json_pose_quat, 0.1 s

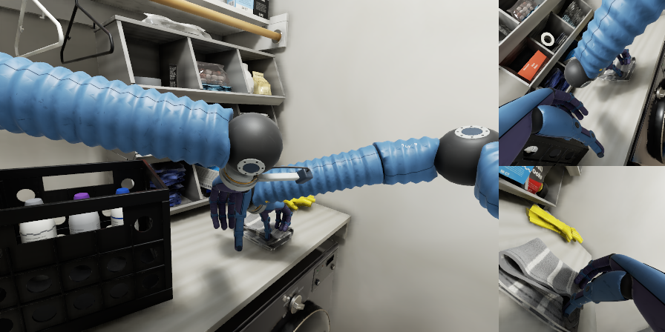R 753 96 39, 22 -22 -95, 67 -67 31, 41, tips 14 13 144, 23 70 142, 6 70 142, -10 70 138. L 489 205 173, 8 3 -100, -93 -37 -9, 58, tips 15 -5 144, 23 -77 142, 6 -78 142, -11 -78 137. Camera 26 175 432, 97 1 -24, 2 -100 5
{"right": {"position": [0.753, 0.096, 0.039], "rotation": [0.144, 0.913, 0.378, 0.059], "gripper": 0.041, "thumb": [0.014, 0.013, 0.144], "index": [0.023, 0.070, 0.142], "middle": [0.006, 0.070, 0.142], "ring": [-0.010, 0.070, 0.138]}, "left": {"position": [0.489, 0.205, 0.173], "rotation": [0.035, -0.827, 0.561, -0.025], "gripper": 0.058, "thumb": [0.015, -0.005, 0.144], "index": [0.023, -0.077, 0.142], "middle": [0.006, -0.078, 0.142], "ring": [-0.011, -0.078, 0.137]}}

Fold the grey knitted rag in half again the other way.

{"right": {"position": [0.754, 0.097, 0.038], "rotation": [0.128, 0.915, 0.378, 0.053], "thumb": [0.014, 0.012, 0.144], "index": [0.023, 0.071, 0.142], "ring": [-0.011, 0.070, 0.137]}, "left": {"thumb": [0.015, -0.005, 0.143], "ring": [-0.011, -0.079, 0.137]}}
